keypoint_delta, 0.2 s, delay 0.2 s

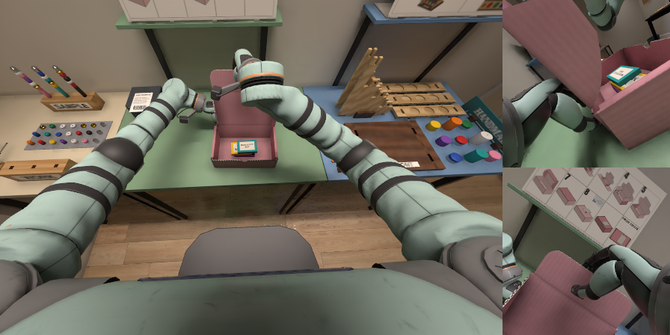R -38 296 427, -26 84 48, 0 -50 87, 31, tips 13 17 104, 18 61 105, 3 61 105. L -76 498 428, 43 88 -19, -90 42 -9, 34, tips 13 -16 105, 17 -63 105, 3 -62 105. Base. Camera 545, 1 89 45, 100 -1 0

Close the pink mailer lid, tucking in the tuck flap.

R500500500500494511500506489t500505500i500492500m500492500 L500500500496502500504498501t500500500m500500500 B500500500
